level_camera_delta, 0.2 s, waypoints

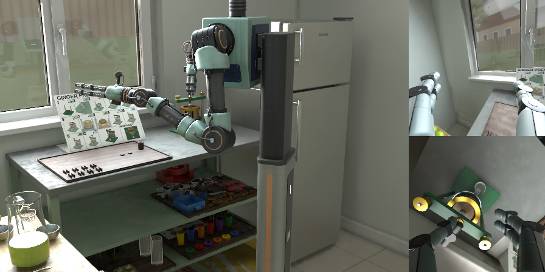R -69 411 2499, 0 100 1, -20 1 -98, 66, tips 0 -44 146, 12 39 147, -12 39 147. L -431 275 1741, -91 -9 40, 38 18 91, 126, tips 0 75 145, 12 -74 147, -12 -74 147. Base. Camera 650, 0 26 97, 100 1 0

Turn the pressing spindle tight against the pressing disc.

R478501487499500500497t500503500i500500500m500501500 L499501500i500500500m500500500
